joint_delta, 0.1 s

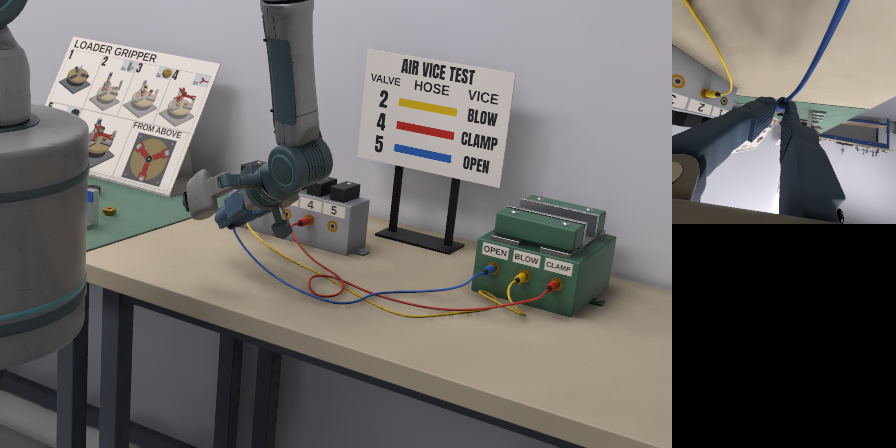R joints 15 71 98 -99 -55 17, 570 63 79, 19 79 -58, -96 27 6, 12. Torso joints 415. Camera -696 -1135 607, 76 58 -29, 62 -78 9

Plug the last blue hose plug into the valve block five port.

R507491531612523464496
